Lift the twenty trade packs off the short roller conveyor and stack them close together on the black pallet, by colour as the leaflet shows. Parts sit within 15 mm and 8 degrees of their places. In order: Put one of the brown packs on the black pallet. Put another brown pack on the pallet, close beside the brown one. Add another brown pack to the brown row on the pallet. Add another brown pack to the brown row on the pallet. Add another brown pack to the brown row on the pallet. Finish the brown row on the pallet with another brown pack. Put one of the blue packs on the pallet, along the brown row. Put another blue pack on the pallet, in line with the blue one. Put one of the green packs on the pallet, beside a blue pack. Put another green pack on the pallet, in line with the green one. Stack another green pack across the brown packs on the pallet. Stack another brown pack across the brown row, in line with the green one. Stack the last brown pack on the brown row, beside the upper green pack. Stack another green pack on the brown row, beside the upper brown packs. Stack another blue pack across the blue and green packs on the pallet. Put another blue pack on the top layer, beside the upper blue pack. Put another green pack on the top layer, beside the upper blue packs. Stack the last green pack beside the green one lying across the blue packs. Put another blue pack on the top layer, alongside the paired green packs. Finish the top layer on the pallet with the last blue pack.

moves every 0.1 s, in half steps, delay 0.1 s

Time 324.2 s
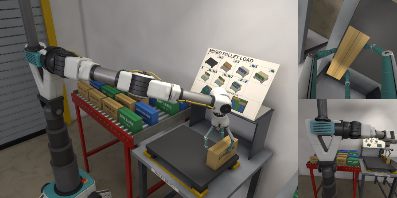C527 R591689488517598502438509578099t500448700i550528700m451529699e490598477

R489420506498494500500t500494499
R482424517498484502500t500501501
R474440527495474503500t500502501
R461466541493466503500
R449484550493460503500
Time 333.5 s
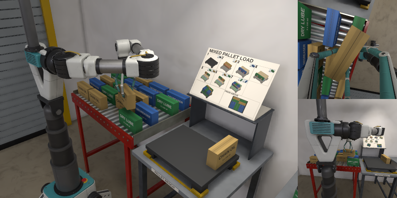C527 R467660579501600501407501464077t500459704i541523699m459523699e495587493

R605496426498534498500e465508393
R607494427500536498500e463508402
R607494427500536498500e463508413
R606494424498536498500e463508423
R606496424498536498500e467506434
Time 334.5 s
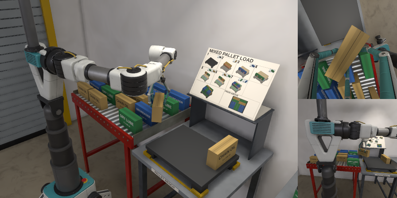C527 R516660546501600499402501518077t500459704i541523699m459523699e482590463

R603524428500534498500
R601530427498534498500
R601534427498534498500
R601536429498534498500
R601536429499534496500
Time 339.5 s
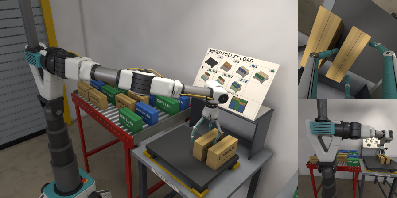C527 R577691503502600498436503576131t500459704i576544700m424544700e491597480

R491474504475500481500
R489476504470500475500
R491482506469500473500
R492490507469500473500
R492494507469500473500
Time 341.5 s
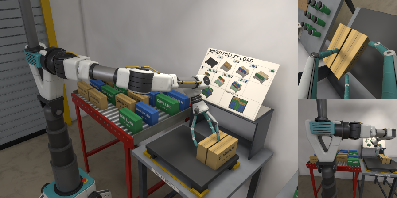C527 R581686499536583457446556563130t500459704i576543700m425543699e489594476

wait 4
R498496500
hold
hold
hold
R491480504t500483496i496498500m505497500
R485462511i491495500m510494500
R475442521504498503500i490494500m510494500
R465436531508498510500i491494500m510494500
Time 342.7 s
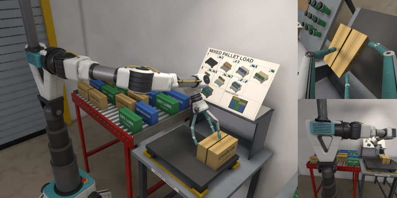C527 R580683500536583458446556563131t500444700i569540700m431540700e489592474

R450444545515494515500i490494500m510494500
R437460556522492523500i490494500m510494500
R427476564527490528500i490495500m510494500
R422488567530490531500i491495500m505498500
R420496571532488531500i496498500m505498500
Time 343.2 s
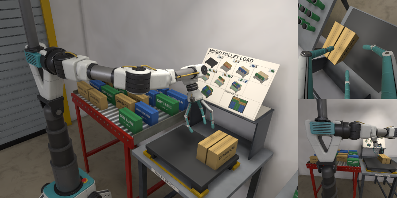C527 R568674512525593472436538567109t500442700i555532700m446531699e486591470

R420498569534488532500i496498500m503498500
R417498573533486529500t500505500i496498500m506496500
R415500574529482527500t500501500i499499500m501499500
R410500579522476521500t500499500
R405500584515468515500i501500500e502498500
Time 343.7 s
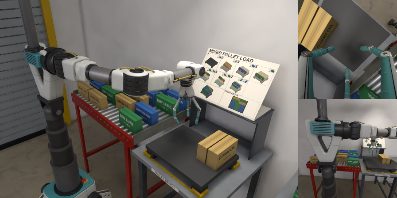C527 R549675530506600496423507564099t500445700i549528700m451528699e484592466

R401502590509462508500e507496508
R399502593504458503500e512496519
R397502593500456500500e517498528
R397500593500456500500
R397500593500456500500
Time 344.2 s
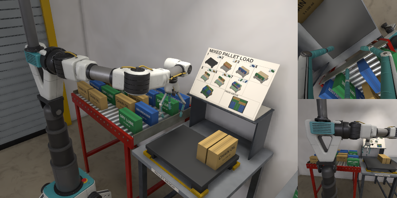C527 R527676550502600501408501538102t500442700i550528700m450529699e487591471

R397502593500456502500
R394502594500454502500
R394502594500454502500e527498565
R396500595500454500500e526494569
R397500593500456500500e526494581
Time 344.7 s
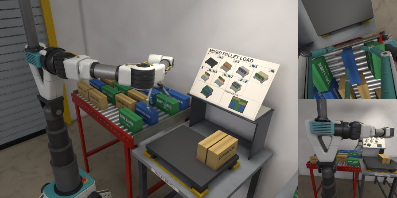C527 R505677571501600501400501505102t500442700i550528700m450529699e493590485

R397502593500456500500e524498589
R397502593500456500500e521498594
R397502593500456500500
R397500593500456500500
R397502593500454500500
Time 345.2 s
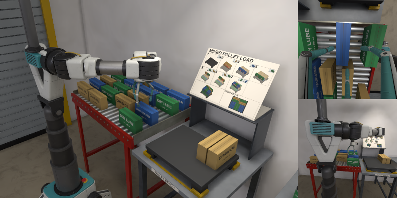C527 R483678591501600501404501472102t500442700i550528700m450529699e498590508

R397502593500454500500
R400502589500456500500
R405502584500460500500e490504606
R420502571502466500500e488502587
R437500554502474500500e488498565
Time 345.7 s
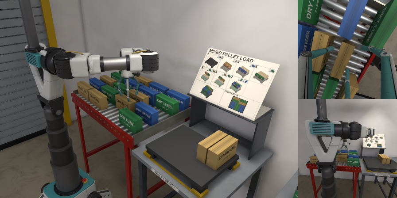C527 R462679611501600500419501442102t500442700i550528700m450529699e496590534

R461500531502484500500
hold
hold
hold
hold
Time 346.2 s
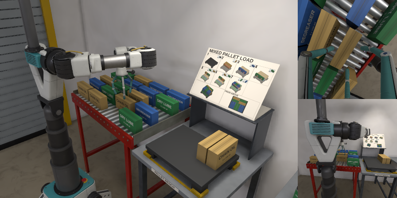C527 R455679616501600501425502434102t500442700i550528700m450529699e495590539

hold
hold
R498498500
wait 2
R500520500e497502504
R500540498498500498500e497514505
R500560498e496526507
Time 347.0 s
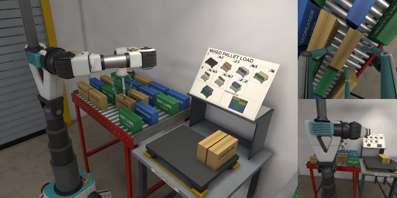C527 R456682616501600501425502434102t500442700i550528700m450529699e495590539

R500566500e496536507
R502558502e497532505
R504542503e497524504
R500524502e501512496
R498510502
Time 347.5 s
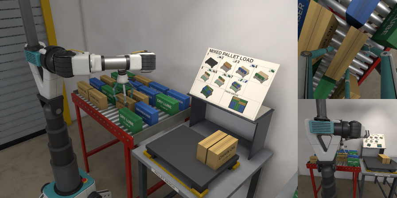C527 R457694617502600500425502434102t500442700i550528700m450529699e494596541

hold
hold
hold
Rt500517500i491495500m509495500
Rt500512502
Rt500511502
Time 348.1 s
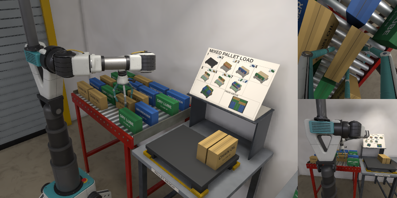C527 R457694617502600501425502434084t500455700i543525700m457525699e494596541

Rt500509502
Rt500512501
R498498500t500513500
Rt500514499i498498499m501498500
Ri498495499m502496500
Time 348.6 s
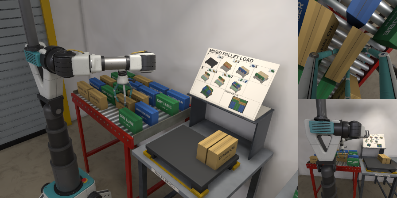C527 R457694617502600501425502434078t500462703i541526700m459526700e494596541

Ri497492499m502493500
Ri497489499m503490500
Ri496487499m504487499
Ri496485499m504486499
hold
R498492500
R498464502
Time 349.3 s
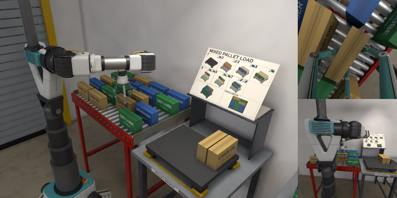C527 R457694617502600501425502434077t500460703i541523699m459523700e494596541

R498428502
R498388502
R496366499
R498362500
R496374499e501442486
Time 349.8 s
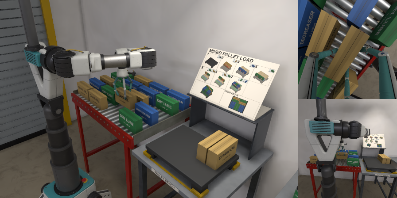C527 R457675617502600501425502434077t500458703i541522699m459522700e495587538

R496414499e500460490
Re499478496
R496486499
hold
hold
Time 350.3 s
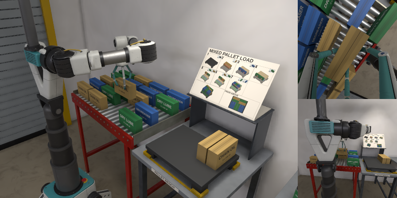C527 R457662617502600501425502434077t500458703i541522699m459522700e495581538

R509490486500504500500
R527484469500508500500
R551480443500514500500
R567480426500518500500
R578486412500520500500
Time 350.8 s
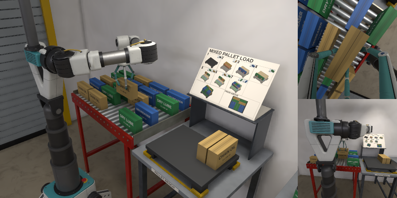C527 R463660611502600500421501439077t500458703i541522699m459522700e497581526

R585490406500522500500e503502378
R588494404498524500500
R588496404498526500500
R586496404498526500500
R587496406498526498500
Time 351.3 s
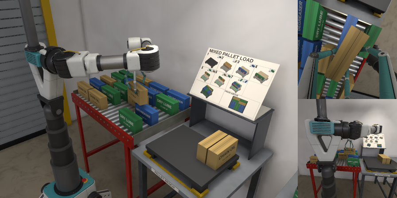C527 R482659590501600500411501454077t500458703i541522699m459522700e496583500

R588496404498526498500
R589496406498528498500e473510402
R589496406500530500500e470510408
R589494406500530500500e470508420
R592496405498532498500
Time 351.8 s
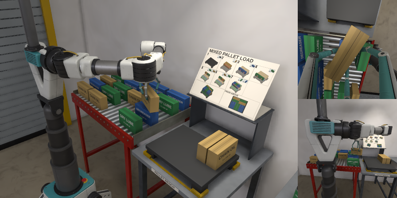C527 R503660569501600500404501474077t500458703i541522699m459522700e491585479

R591496407498532498500
R591498407498534498500
R591502409498534498500
R590512411498536498500
R589522415498536498500
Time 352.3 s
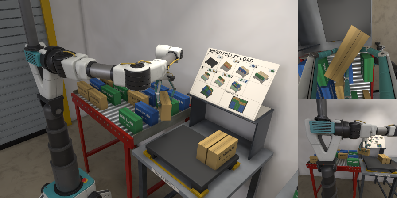C527 R524661549501600499400501498077t500458703i541522699m459522700e485588468

R587534418498538498500
R586542420498540498500
R584546422498542498500
R583546425499544496500
R579542433499546496500
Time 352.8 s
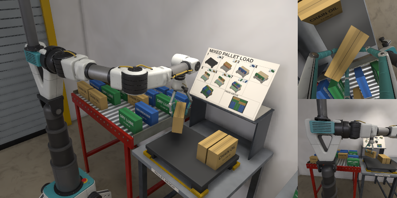C527 R544670531500600498404501528076t500458703i540521699m460521700e484590465

R574538442499546496500
R568532451499546496500
R560530457499546496500
R552524466499544496500e520502533
R544520475498542498500e519500537
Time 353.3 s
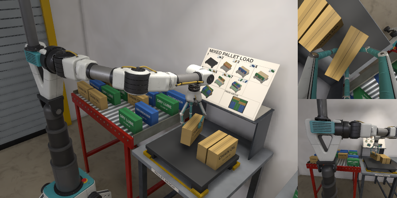C527 R560679519501600497420503560076t500458703i540521699m460521700e487591470

R534510483500536498500
R522504490500528498500
R511500494
R500496498498506498500
hold
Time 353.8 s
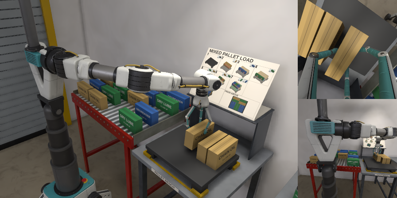C527 R567683515501600497435503576076t500458703i540521699m460521700e489591474

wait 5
R494492501
hold
hold
hold
R496504497506500501500
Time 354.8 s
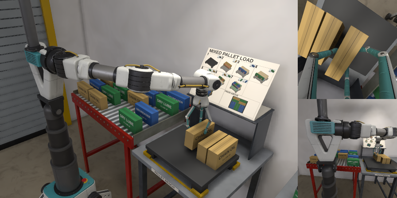C527 R567682516501600496435504576076t500458703i540521699m460521700e489591474

R497516495510502502500
R497526493
R497530495
R496526499502500498500
R496518499
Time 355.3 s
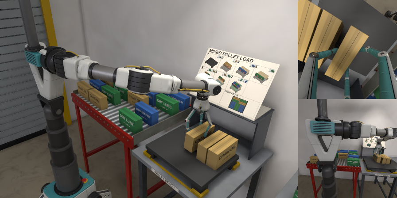C527 R567688515500600501436500577076t500458703i540521699m460521700e489593474

R496508499
hold
hold
Rt500501500i512507500m488507500
Rt500499500i517510500m483510500
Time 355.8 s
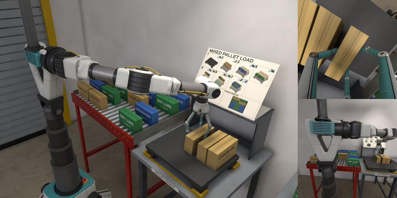C527 R567690515501600501436500576076t500458703i540521699m460522700e489593474

Rt500499500i517509500m483509500
Rt500499500i517509498m483509498
R494498499i512508499m487508499
Ri508506500m491506500
Ri503504501m496504501
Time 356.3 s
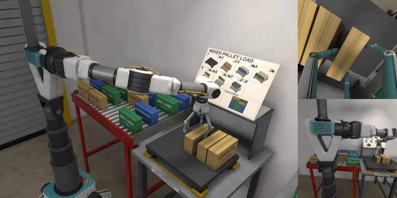C527 R567690515501600501436500576115t500458703i565536698m434537699e488594474

R496496501i503503501m496503501
Ri504503501m495503500
Ri505503500m495503500
Ri505503500m495503500
Ri505503500
hold
